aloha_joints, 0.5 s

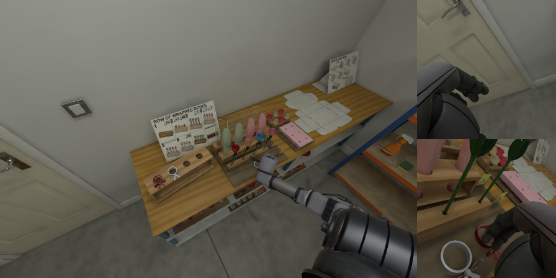R joints -20 37 81 -5 -61 102, 282 -630 78, 4 -2 -100, 8 -100 3, 67, tips 15 6 124, 24 88 125, 5 87 125, -11 40 66, -27 38 59. L joints 0 22 116 18 -78 10, 476 359 253, 0 0 -100, -100 0 0, 96, tips 15 12 123, 26 -105 124, 5 -106 125, -16 -106 122, -40 -102 103. Torso joints 597. Base. Head -48 52. Camera 210 -56 944, 41 -46 -79, -74 -67 0
[0.006, 0.385, 2.020, 0.313, -1.354, 0.168, 1.00, 0.015, 0.012, 0.123, 0.026, -0.105, 0.124, 0.005, -0.106, 0.125, -0.016, -0.106, 0.122, -0.040, -0.102, 0.103, -0.354, 0.647, 1.420, -0.080, -1.061, 1.774, 0.70, 0.015, 0.006, 0.124, 0.024, 0.088, 0.125, 0.005, 0.087, 0.125, -0.011, 0.040, 0.066, -0.027, 0.038, 0.059, 0.597, 0.000, 0.000, 0.000, -0.839, 0.908]

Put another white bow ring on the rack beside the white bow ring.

[0.006, 0.385, 2.020, 0.314, -1.354, 0.168, 1.00, 0.015, 0.012, 0.123, 0.026, -0.105, 0.124, 0.005, -0.106, 0.125, -0.016, -0.106, 0.122, -0.040, -0.102, 0.103, -0.323, 0.635, 1.378, -0.087, -1.043, 1.758, 0.69, 0.015, 0.006, 0.124, 0.024, 0.088, 0.125, 0.005, 0.087, 0.125, -0.011, 0.040, 0.066, -0.027, 0.038, 0.058, 0.597, 0.000, 0.000, 0.000, -0.838, 0.908]
